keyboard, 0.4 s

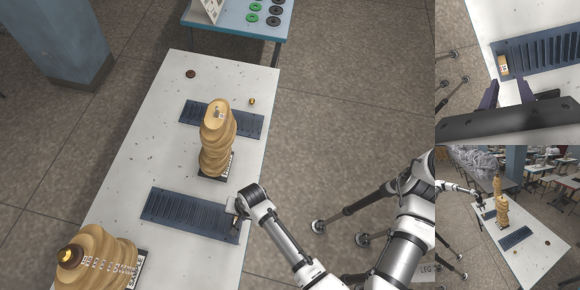R 78 920 223, -10 100 2, -97 -10 24, 36. Base. Camera 1057, 1 88 48, 100 -1 0

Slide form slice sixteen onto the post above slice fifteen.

> a3 f37 s5 k1 l4
